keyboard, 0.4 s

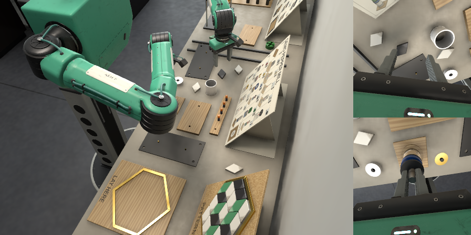R -118 840 895, 0 100 0, -37 0 -93, 15. L 125 844 1019, 0 100 0, -88 0 -48, 59. Base. Camera 975, -7 77 64, 100 10 0

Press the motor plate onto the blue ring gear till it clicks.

R> d3 f9 w1 x15
